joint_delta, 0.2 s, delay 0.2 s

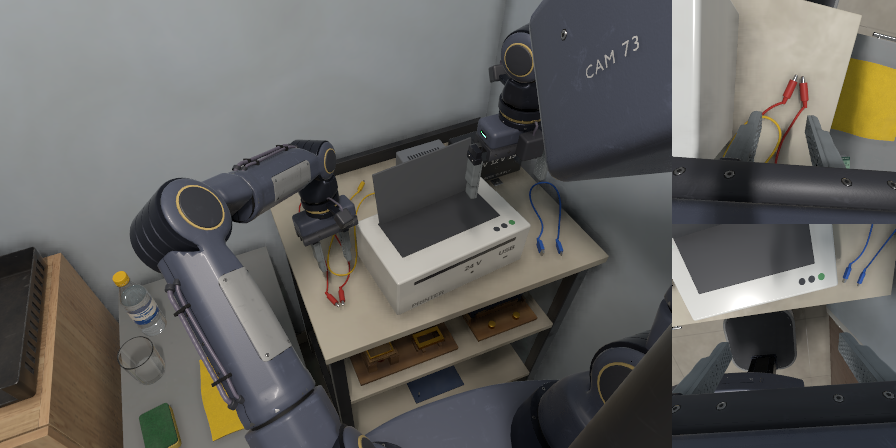R joints -7 10 11 98 -21 79 23, 402 -192 288, 0 0 -100, 0 -100 0, 110. L joints 5 55 31 79 -38 75 -130, 499 88 88, -23 -4 -97, -18 98 1, 44. Torso joints 504. Base. Camera -79 183 825, 67 -12 -74, -27 -96 -9

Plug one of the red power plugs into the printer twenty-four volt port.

L498528510508462509389494
